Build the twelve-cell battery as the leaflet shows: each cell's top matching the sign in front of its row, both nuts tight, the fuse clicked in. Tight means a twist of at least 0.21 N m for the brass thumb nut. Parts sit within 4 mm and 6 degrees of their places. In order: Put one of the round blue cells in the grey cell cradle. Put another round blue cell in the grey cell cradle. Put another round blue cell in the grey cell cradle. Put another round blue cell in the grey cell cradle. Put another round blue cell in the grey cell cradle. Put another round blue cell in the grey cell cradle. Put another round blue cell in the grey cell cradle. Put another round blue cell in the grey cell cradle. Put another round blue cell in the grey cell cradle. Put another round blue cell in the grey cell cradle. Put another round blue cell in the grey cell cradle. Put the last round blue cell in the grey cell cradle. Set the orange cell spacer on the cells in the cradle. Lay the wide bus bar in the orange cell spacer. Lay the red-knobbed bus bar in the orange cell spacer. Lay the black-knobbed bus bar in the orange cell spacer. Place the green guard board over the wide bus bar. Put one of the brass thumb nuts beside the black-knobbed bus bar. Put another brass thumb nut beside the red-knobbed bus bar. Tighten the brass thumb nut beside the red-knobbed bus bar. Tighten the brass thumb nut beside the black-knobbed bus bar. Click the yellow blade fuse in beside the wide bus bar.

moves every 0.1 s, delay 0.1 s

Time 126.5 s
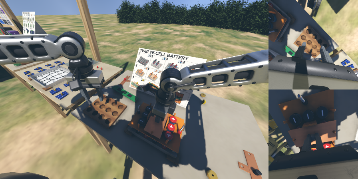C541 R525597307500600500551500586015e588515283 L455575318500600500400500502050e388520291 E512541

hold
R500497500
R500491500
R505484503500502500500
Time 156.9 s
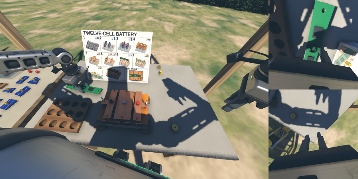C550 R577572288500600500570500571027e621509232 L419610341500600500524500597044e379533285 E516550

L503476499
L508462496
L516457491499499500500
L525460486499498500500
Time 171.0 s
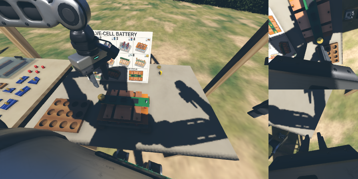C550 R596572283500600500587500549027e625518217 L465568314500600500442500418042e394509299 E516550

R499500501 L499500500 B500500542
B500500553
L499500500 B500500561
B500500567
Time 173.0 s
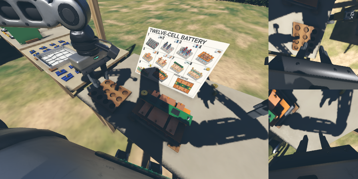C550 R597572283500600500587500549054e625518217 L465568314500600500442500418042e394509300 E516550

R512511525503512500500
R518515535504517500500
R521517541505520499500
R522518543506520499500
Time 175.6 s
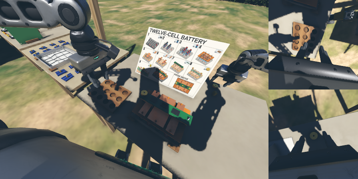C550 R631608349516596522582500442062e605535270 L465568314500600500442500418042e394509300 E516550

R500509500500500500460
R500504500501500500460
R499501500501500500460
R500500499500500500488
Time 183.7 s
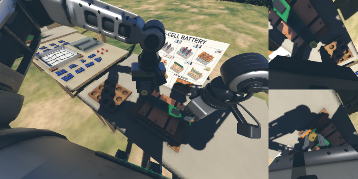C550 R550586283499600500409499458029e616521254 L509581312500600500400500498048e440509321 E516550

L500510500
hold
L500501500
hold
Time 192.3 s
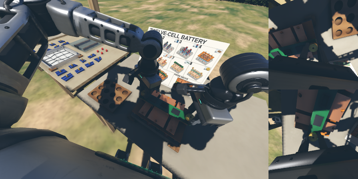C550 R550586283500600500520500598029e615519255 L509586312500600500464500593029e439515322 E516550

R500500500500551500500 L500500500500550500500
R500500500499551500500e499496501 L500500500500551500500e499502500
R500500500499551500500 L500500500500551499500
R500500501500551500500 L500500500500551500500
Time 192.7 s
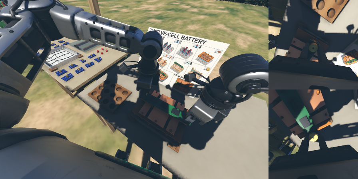C550 R550586283500600500583500556029e615518254 L509586312500600500540500592029e439518323 E516550

R500500501500551500500 L500500500501551500500
R500500501500551500500e500497499 L500499500501551499500e499502501
R500500501500550500500 L500499500500551500500
R500500501500550500500 L500499500500551500500
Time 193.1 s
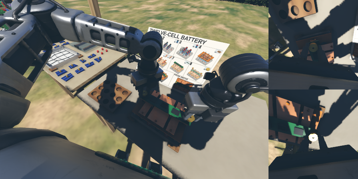C550 R550586283500600500600500490029e614517255 L509586312500600500589500546029e439520323 E516550

R500500501500551500500e500496499 L500499500500551499500e499501500
R500500501500551500500 L500499500500551500500
R500500501500551500500 L500499500500551500500
R501500500500550500500 L500499500500550499500
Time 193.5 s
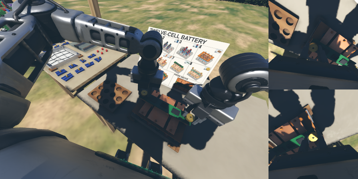C550 R550586283500600500557500418029e614516255 L509586312500600500592500461029e438520323 E516550

R501500500500541500500e500496499 L500499500500550499500e499501500
R501500500500530500515 L500499500500549500500
R500500500500517500508 L500499500500541500500
R500500500500504500500 L500499500500531500515
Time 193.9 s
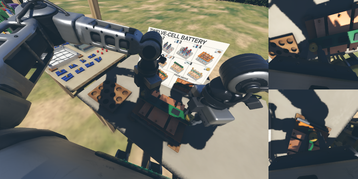C550 R550586283500600500498500400031e614515254 L509586312500600500539500408029e438522323 E516550

R500499500500489500500 L500499500500517500508
R500500500500475500500 L500500500500503500500
R500500500500463500500 L500501500500489500500
R500500500500454500500e500501500 L500501500500476500500e501496500
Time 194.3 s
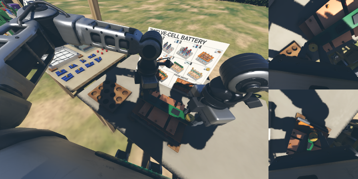C550 R550586283500600500512500401037e614515254 L509586312500600500512500401037e438523324 E516550

R500500500500450500500 L500500500500463500500
R500500500501449500500 L500500500500454500500
R500500500501449500500 L500500500500450500500e502495499
R500500500500449500500e500500500 L500500500500449500500
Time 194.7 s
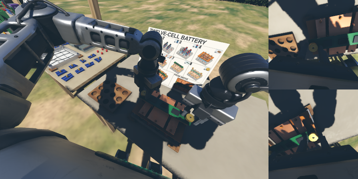C550 R550586284500600500569500428037e615517254 L509586312500600500552500415037e438522323 E516550

R500500500500450500500 L500499500499449500500
R500500500500450500500 L500500500499449500500
R500500500500449500500 L500501500500449500500
R500500500500449500500e500500500 L500500500500450500500e501496499
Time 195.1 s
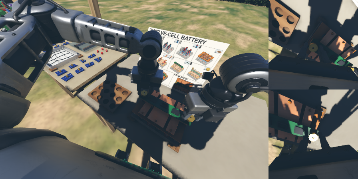C550 R550586283500600500600500506037e615518254 L509586312500600500599500486037e438520323 E516550

R500500500501449500500 L500499500500450500500
R500500500501449500500 L500500500500449500500
R501500500500450500500e500501500 L500500500499449500500e501495499
R500500500500450500500 L500500500499449500500
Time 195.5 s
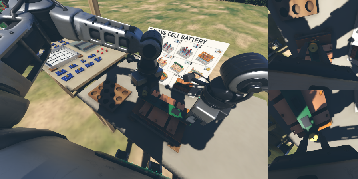C550 R550586283500600500566500575037e615518254 L509586312500600500580499560037e438519323 E516550

R500500500500449500500 L500500500500449500500
R500500500500449500500e500501500 L500500500500450501500
R500500500500449500500 L500500500500450500500e502494499
R500500500500449500500 L500500500500449500500
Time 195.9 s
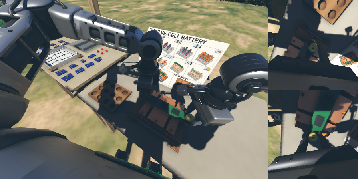C550 R550586283500600500495500600037e615519254 L509586312500600500515500599037e439517323 E516550

R500500500500449500500 L500500500500449500500
R500500500500450500500 L500500500499449500500e502493498
R500500500500450500500 L500500500499449500500
R500500500500449500500e500499500 L500499500500450500500
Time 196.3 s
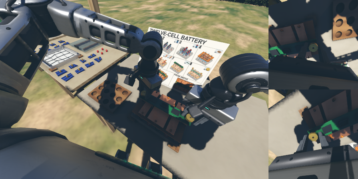C550 R550586283500600500426500567037e615520254 L509586312500600500441500581037e439514322 E516550

R500500500501449500500 L500500500500450500500
R500500500501449500500 L500500500500449500500
R500500500500449500500 L500500500500449500500e502492498
R500500500500451499500 L500500500500449500500
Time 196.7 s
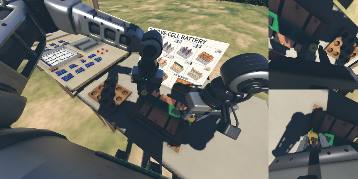C550 R550586283500600501400500495037e615521254 L509586312500600500401500516037e440512322 E516550

R500500500500459499500e500499501 L500500499500450500500
R500500500500470500480 L500500500500451500500
R500500500500484500500 L500500500500459500500
R500500500500495500500 L500500500500470500500
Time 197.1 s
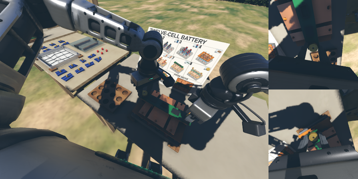C550 R550586283500600500421500438030e615521254 L509586312500600500418500443037e441509321 E516550

L500500500500483500500
hold
hold
hold
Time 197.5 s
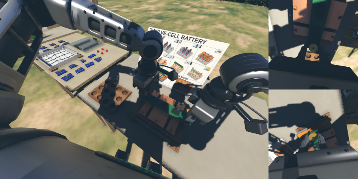C550 R550586283500600500424500435029e615521254 L509586312500600500438500422037e441509321 E516550

hold
R500500500500512500500 L500500500500500500480
R500500500500525500500 L500500500500502500500
R500500500500537500500e500497500 L500500500500512499500
R500500500500547500500 L500500500500525499500
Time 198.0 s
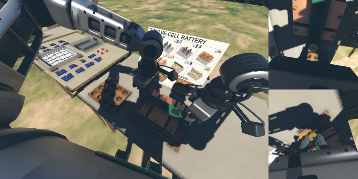C550 R550586283500600500414500450029e615521254 L509586312500600500437500423029e441509321 E516550

R500500500500550500500 L500500500500537500500e499503501
R500500500500550500500 L500500500500546500500
R500500500500551500500e500497500 L500500500500550500500
R500500500500551500500 L500500500501551500500
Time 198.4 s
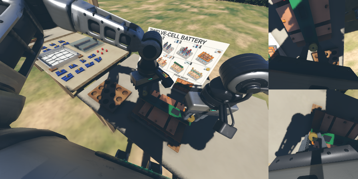C550 R550586283500600500402500521029e615521255 L509586312500600500406500465029e440511321 E516550

R500500500500551501500 L500500500501551500500e499504501
R500500500500551501500 L500500500500551500500
R500500500500551500500e499496500 L500500500500550500500
R500500500500551500500 L500500500500550500500
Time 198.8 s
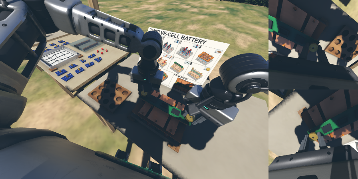C550 R550586283500600500446500584029e615520254 L509586312500600500409500542029e439513322 E516550

R500500500500551500500 L500500500500551500500e499504501
R500500500500551500500 L500500500500551500500
R500500500500550500500 L500500500500551500500
R500500500500550500500e500497499 L500500500500551500500e501503501
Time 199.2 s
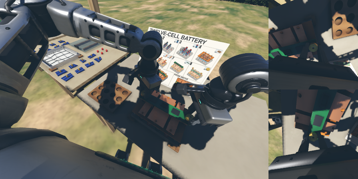C550 R550586283500600500521500598029e615519255 L509586312500600500464500593029e439516322 E516550

R500500500500551501500 L500500500500551500500
R500500500500551501500 L500500500500551500500
R500500500500551500500e499496500 L500500500501551500500e499503501
R500500500499551500500 L500500500500551500500
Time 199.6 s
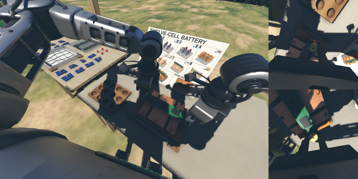C550 R550586283500600501583500555029e615518254 L509586312500600500540500591029e439518323 E516550

R500500500499551500500 L500500500500551500500
R500500500500551500500 L500500500500550499500e499502500
R500500500500551500500 L500500500500550499500
R500500500500551500500e499496500 L500500500501551500500
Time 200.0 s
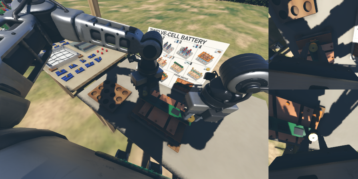C550 R550586283500600500598500481029e615517254 L509586312500600500593500537029e439519323 E516550

R500499500500551500500 L500499500501551500500
R500499500500550500500 L500499500500551499500
R500499500500550500500e500497499 L500499500500551500500e499500501
R500499500500549500500 L500499500500551500500
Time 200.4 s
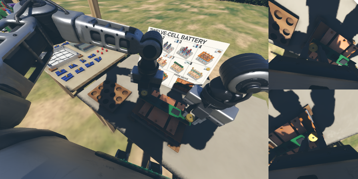C550 R550586283500600500556500417029e614516254 L509586312500600500592500461029e438521323 E516550

R500499500500541500500 L500499500500551500500
R500499500500531500515 L500499500500549500500
R500499500500517500508 L500499500500541500500e500500500
R500500500500504500500 L500499500500530500515
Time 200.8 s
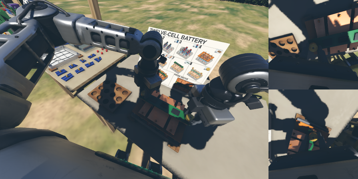C550 R550586283500600500497500400037e614516255 L509586312500600500539500408029e438523323 E516550

R500500500500489500500e501498499 L500499500500517500508
R500500500500475500500 L500500500500504500500
R500500500500463500500 L500501500500489500500
R500500500500454500500e500501500 L500500500500475500500
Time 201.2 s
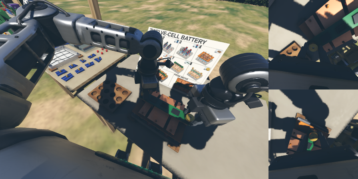C550 R550586284500600500511500401037e614515255 L509586312500600500511500401037e438523323 E516550

R500500500500450500500 L500500500500463500500
R500500500500449500500 L500500500500454500500e499496500
R500501500500449500500 L500500500500450500500
R500500500500449500500 L500500500500449500500
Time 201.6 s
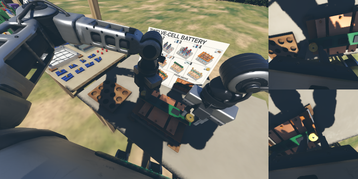C550 R550586283500600500575500434037e614516255 L509586312500600500560500420037e438522323 E516550

R500500500500450500500 L500501500500449500500e501495499
R500500500500450500500e499500500 L500500500500449500500
R501500500500449500500 L500499499500449500500
R500500500500449500500 L500500500499450500500
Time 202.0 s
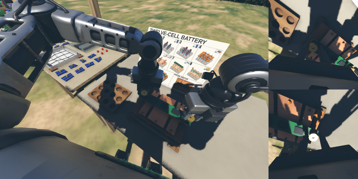C550 R550586283500600500600500506037e614517255 L509586312500600500599500486037e438520323 E516550

R500500500500449500500 L500500500499450500500
R500500500501449500500e500500499 L500500500500449500500e501496500
R500500500501450500500 L500500500500449500500
R500500500500450500500 L500500500500449500500e501494499
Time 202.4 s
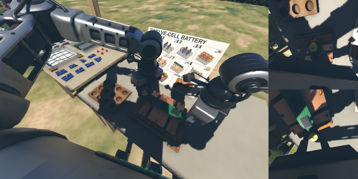C550 R550586283500600500566500575037e615518254 L509586312500600500581500559037e438519323 E516550

R500500500499449500500 L500500500500449500500
R500500500500449500500 L500500500500450500500
R500500500500449500500e500500499 L500500500499450500500e501496500
R500500500500449500500 L500500500499449500500
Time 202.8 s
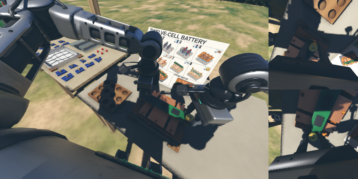C550 R550586284500600500495500600037e615520254 L509586312500600500516499599037e439517323 E516550

R500500500500449500500 L500500500500449500500e501494499
R500500500500450500500 L500500500500449500500
R500500500500450500500 L500499500500449500500
R500500500500449500500e500500500 L500500500500449500500e501493498
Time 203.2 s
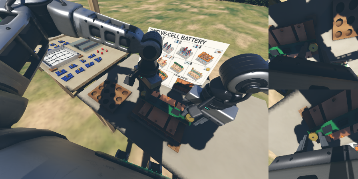C550 R550586284500600500426500567037e615520254 L509586312500600500442500581037e439515322 E516550

R500500500500449500500 L500500500499450500500
R500500500500449500500 L500500500499450500500
R500500500500449500500e500500500 L500500500500449500500e501494499
R500500500500451500500 L500500500500449500500
